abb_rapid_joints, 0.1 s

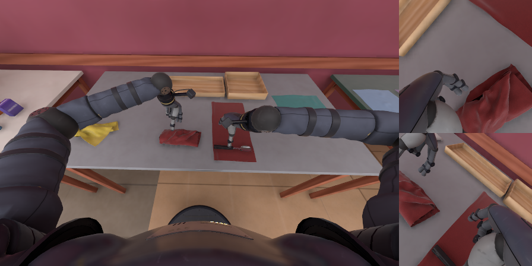R joints 83 53 -97 130 45 -62 79, 453 -108 122, -4 17 -98, 97 23 0, 71, tips 15 -12 123, 15 106 124, 7 43 75, -9 40 66, -22 39 59. L joints 74 33 -80 94 68 -85 50, 529 112 92, -42 7 -90, -89 15 43, 78, tips 15 0 124, 24 -93 126, 7 -94 125, -10 -40 66, -22 -39 60. Torso joints 682. Base. Head 0 54. Camera 123 0 583, 58 0 -81, 0 -100 0
T_ROB_R: MoveAbsJ [82.5,53.0,-96.8,130.4,45.1,-61.9,78.6], vmax, fine, tool0;
T_ROB_R: g_MoveTo 71.5;
T_ROB_R: Set_thumb [14.7,-12.0,123.0];
T_ROB_R: Set_index [15.1,105.6,123.6];
T_ROB_R: Set_middle [6.5,43.2,74.9];
T_ROB_R: Set_ring [-9.5,40.2,66.5];
T_ROB_R: Set_little [-21.7,39.4,59.2];
T_ROB_L: MoveAbsJ [74.0,32.7,-79.9,94.0,67.8,-84.8,50.5], vmax, fine, tool0;
T_ROB_L: g_MoveTo 78.3;
T_ROB_L: Set_thumb [14.8,-0.1,124.4];
T_ROB_L: Set_index [24.0,-93.2,125.6];
T_ROB_L: Set_middle [6.6,-93.6,125.3];
T_ROB_L: Set_ring [-10.1,-40.2,66.0];
T_ROB_L: Set_little [-21.6,-39.4,59.7];
Set_torso [682.0];
Set_base [0.0,0.0,0.0];
Set_head [0.0,54.4];

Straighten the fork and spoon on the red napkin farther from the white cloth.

T_ROB_R: MoveAbsJ [82.0,52.9,-97.1,130.7,43.7,-63.9,80.3], vmax, fine, tool0;
T_ROB_R: g_MoveTo 54.2;
T_ROB_R: Set_thumb [14.8,0.1,124.5];
T_ROB_R: Set_index [15.1,89.5,124.2];
T_ROB_R: Set_middle [6.4,43.5,74.7];
T_ROB_R: Set_little [-21.6,39.3,59.2];
T_ROB_L: g_MoveTo 78.2;
T_ROB_L: Set_thumb [14.9,0.0,124.4];
T_ROB_L: Set_index [24.0,-93.4,125.6];
T_ROB_L: Set_middle [6.6,-93.8,125.3];
T_ROB_L: Set_ring [-10.1,-40.3,65.8];
T_ROB_L: Set_little [-21.4,-39.7,59.7];
